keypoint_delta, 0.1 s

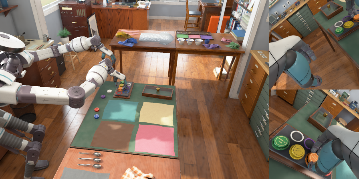R -124 999 1567, 0 100 0, 99 0 -15, 30, tips 21 32 153, 30 82 154, 6 83 155. L -259 924 1884, 0 100 1, -99 0 15, 54, tips 22 -21 154, 30 -95 155, 6 -96 154. Base. Camera 1849, 0 55 84, 100 0 0

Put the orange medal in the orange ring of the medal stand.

R500501500514499498484499502t501511498i500494498m500496499 L500500500495500501504500499t500500500i500500500m500500500
